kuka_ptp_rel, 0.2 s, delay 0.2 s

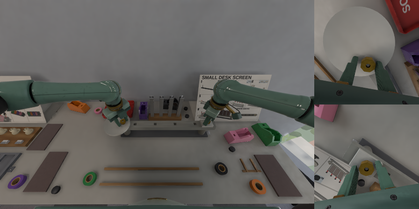R joints 82 53 -89 105 109 -98 -146, 462 -266 129, -1 1 -100, -74 67 1, 36. L joints 95 41 -106 105 110 -88 140, 456 183 130, 0 0 -100, 74 -67 0, 36. Torso joints 339. Base. Head 0 47. Camera 146 0 595, 68 0 -73, 0 -100 0

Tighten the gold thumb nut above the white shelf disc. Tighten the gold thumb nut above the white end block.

R: PTP_REL {A1 0.04, A2 -0.04, A3 -0.08, A4 -0.17, A5 0.01, A6 0.17, A7 1.29}
R: GRIP(0.1)
L: PTP_REL {A1 -0.16, A2 0.07, A3 0.21, A4 0.04, A5 -0.08, A6 -0.06, A7 -1.47}
L: GRIP(0.0)
